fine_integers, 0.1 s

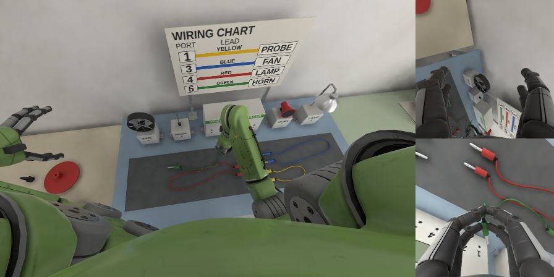R 375 -139 91, 0 0 -100, -52 85 0, 0, tips 19 -1 145, 18 5 147, -18 10 146, -18 -12 147. L 396 439 349, 70 -11 -71, 69 -15 71, 126, tips 18 74 147, 18 -74 147, -18 -74 147, -18 74 147. Base. Head -9 63. Camera 94 -8 772, 45 -7 -89, -15 -99 0
37470,-13914,9106,-8514,30221,23,0,1867,-87,14532,1842,526,14689,-1842,1032,14647,-1842,-1153,14667,39624,43927,34864,19042,15681,6785,12610,1842,7399,14658,1842,-7407,14654,-1842,-7407,14654,-1842,7406,14655,0,0,0,-1491,10986

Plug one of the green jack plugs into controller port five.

37437,-16629,8917,-6125,30817,-26,21,1851,2392,12869,1842,-3381,11827,-1842,-2932,11987,-1842,2864,12011,39627,43952,34855,19041,15683,6788,12610,1842,7400,14657,1842,-7407,14654,-1842,-7406,14654,-1842,7408,14654,6,5,0,-1485,10981
